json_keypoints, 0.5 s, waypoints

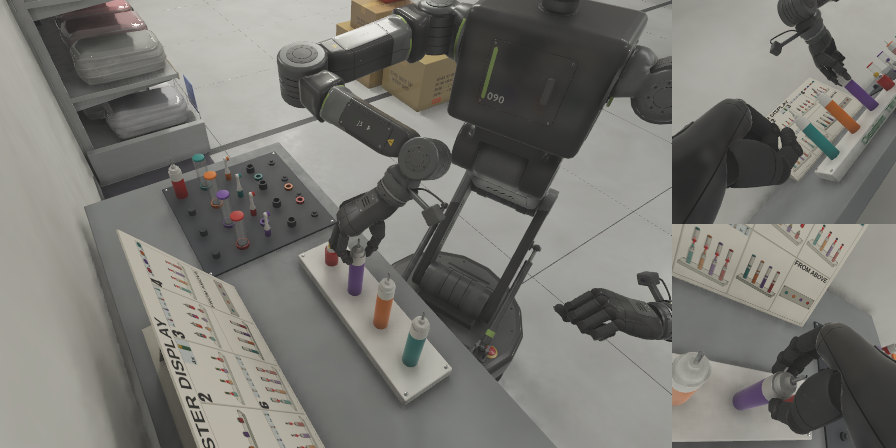R 473 -104 133, 0 0 -100, 75 -66 0, 22, tips 12 28 124, 24 64 125, 6 64 125, -10 44 55, -22 42 51. L 387 250 117, 55 -57 -61, -25 58 -77, 0, tips 35 -65 102, 21 -42 64, 6 -40 64, -10 -38 59, -22 -37 55. Base. Camera 916 160 741, -57 -40 -72, -59 80 2
{"right": {"points": [472.1, -103.7, 253.0, 457.0, -89.9, 132.9, 488.2, -117.5, 133.1], "thumb": [11.8, 27.6, 123.8], "index": [24.0, 64.3, 124.7], "middle": [5.6, 63.9, 125.0], "ring": [-9.7, 43.5, 55.4], "little": [-21.9, 42.0, 50.5]}, "left": {"points": [321.2, 318.3, 189.7, 384.9, 255.6, 109.1, 389.8, 243.9, 124.6], "thumb": [34.8, -65.1, 102.2], "index": [20.7, -42.2, 63.7], "middle": [5.8, -39.8, 64.2], "ring": [-9.9, -37.7, 58.8], "little": [-22.1, -37.4, 54.9]}, "base": [0.0, 0.0, 0.000]}

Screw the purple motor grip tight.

{"right": {"points": [473.6, -102.9, 253.4, 464.2, -93.5, 133.4, 482.3, -113.0, 133.4], "thumb": [23.8, 44.6, 118.8], "index": [22.2, 57.2, 122.7], "middle": [5.5, 56.4, 121.9], "ring": [-9.8, 43.7, 55.3], "little": [-21.1, 41.1, 51.1]}, "left": {"points": [321.3, 318.4, 190.2, 385.1, 255.7, 109.5, 390.0, 244.0, 125.0], "thumb": [34.7, -64.9, 101.4], "middle": [5.8, -39.8, 64.1], "ring": [-10.0, -37.7, 58.7], "little": [-21.7, -37.1, 54.9]}, "base": [-0.1, 0.0, 0.000]}
